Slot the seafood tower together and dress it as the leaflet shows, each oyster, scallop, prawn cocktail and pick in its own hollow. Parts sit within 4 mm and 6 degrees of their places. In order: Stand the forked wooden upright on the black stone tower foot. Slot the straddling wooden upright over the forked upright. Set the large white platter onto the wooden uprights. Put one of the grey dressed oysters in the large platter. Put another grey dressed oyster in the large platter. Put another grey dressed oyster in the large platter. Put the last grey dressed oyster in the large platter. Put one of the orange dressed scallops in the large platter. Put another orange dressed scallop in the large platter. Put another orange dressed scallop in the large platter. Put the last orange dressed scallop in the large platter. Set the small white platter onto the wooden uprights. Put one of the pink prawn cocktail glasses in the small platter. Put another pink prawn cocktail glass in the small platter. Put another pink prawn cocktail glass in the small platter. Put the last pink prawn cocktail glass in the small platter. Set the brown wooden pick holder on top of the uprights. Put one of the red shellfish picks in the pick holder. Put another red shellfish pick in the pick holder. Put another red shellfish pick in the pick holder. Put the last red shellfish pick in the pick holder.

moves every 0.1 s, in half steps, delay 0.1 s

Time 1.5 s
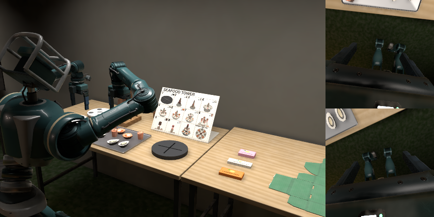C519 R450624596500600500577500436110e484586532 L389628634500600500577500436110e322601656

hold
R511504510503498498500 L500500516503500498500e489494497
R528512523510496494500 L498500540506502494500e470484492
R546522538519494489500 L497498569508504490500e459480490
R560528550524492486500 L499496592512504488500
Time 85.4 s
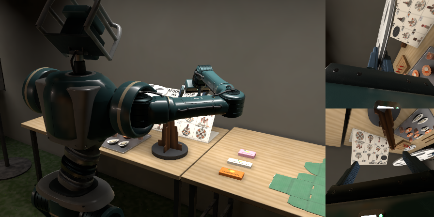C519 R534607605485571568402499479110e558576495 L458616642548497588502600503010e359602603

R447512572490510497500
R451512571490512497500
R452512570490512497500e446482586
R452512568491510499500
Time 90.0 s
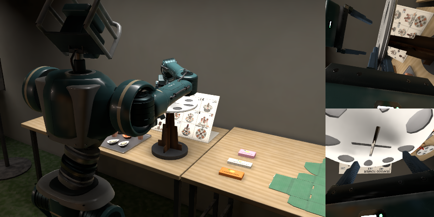C519 R508615644500584555400500499110e524572540 L499625619547498588501600501010e404616598

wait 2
L499494498
L499496498
L499500498
L499502498
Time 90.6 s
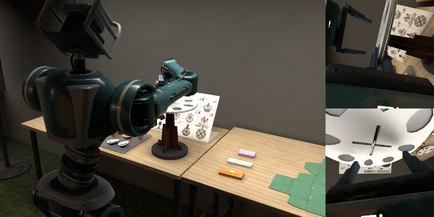C519 R508615644500584555400500499110e524572540 L498625619547498588501600501010e403617597

L499502498
L500500500
L500498500
L499496498
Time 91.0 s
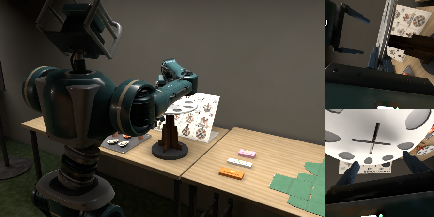C519 R508615644500584555400500499110e524572540 L498627619547498588501600501010e404618597

L499494498
hold
hold
L500496500
L498500501
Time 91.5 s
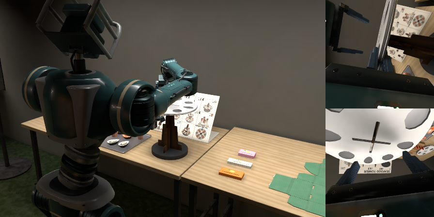C519 R508615644500584555400500499110e524572540 L498628619547498588501600501010e404618597

L500506500
L500508500
L499512498
L499514498
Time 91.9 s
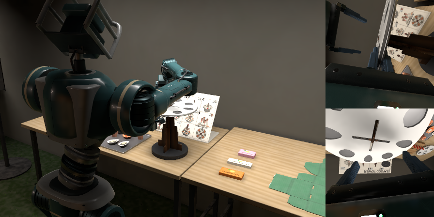C519 R508615644500584555400500499110e524572540 L499630619547498588501600501010e404619596

L499516498
L499516496
L497518497
L497518499
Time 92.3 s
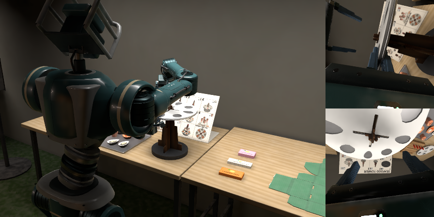C519 R508615644500584555400500499110e524572540 L498635619547498588501600501010e404621595

L500516500
L499514498
L499512498
L499512498
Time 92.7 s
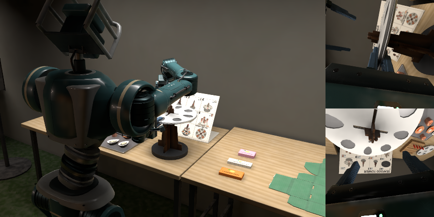C519 R508615644500584555400500499110e524572540 L498641619547498588501600501010e404623593

L499508498e506500498
L498504501
hold
hold
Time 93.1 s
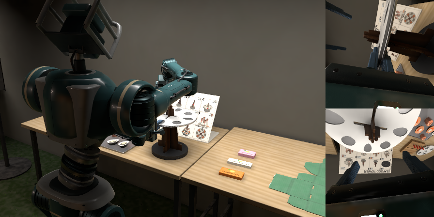C519 R508615644500584555400500499110e524572540 L498644619547498588501600501010e404624592

L499492498
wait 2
L500498500507498495500
L500502500
L500506500
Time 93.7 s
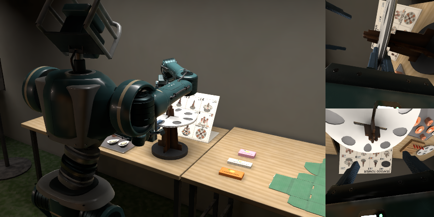C519 R508615644500584555400500499110e524572540 L498645619546498589501600501010e405624592

L501508502
L501514502
L500514500
L501514497
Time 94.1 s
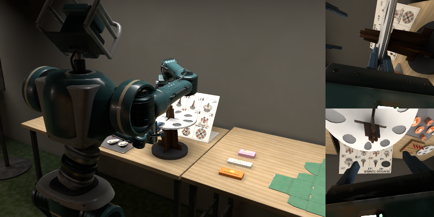C519 R508615644500584555400500499110e524572540 L499648619546498589501600501010e405625591

L501514497
L499514498
L499514498507500497500
L499514498
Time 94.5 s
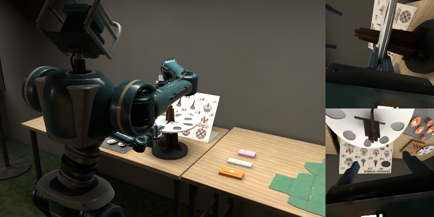C519 R508615644500584555400500499110e524572540 L499653619546499589501600501010e406627589

L499512498
L499506498
L499502498
hold
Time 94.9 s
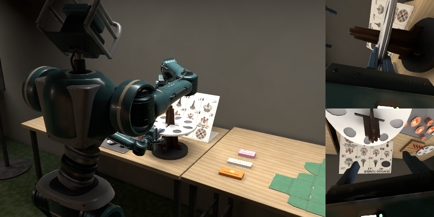C519 R508615644500584555400500499110e524572540 L499657619546499589501600501010e407628587

hold
L500492500
hold
Le498508505
L500498500e499510503
